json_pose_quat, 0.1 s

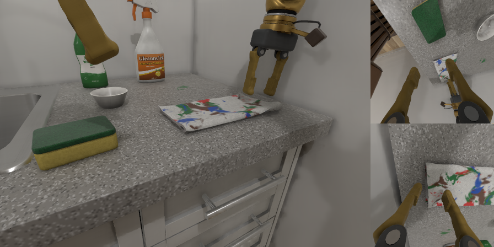R 461 -402 952, 3 11 -99, 17 98 11, 46. L 407 -57 1055, 6 -38 -92, 100 -3 8, 60. Camera 170 -43 1056, 80 -43 -42, -47 -88 1
{"right": {"position": [0.461, -0.402, 0.952], "rotation": [0.011, 0.086, 0.995, 0.055], "gripper": 0.046}, "left": {"position": [0.407, -0.057, 1.055], "rotation": [0.163, 0.707, 0.679, -0.113], "gripper": 0.060}}

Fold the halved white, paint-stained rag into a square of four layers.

{"right": {"position": [0.461, -0.402, 0.945], "rotation": [0.017, 0.007, 0.998, 0.061]}, "left": {"position": [0.397, -0.045, 1.057], "rotation": [0.157, 0.708, 0.679, -0.115]}}
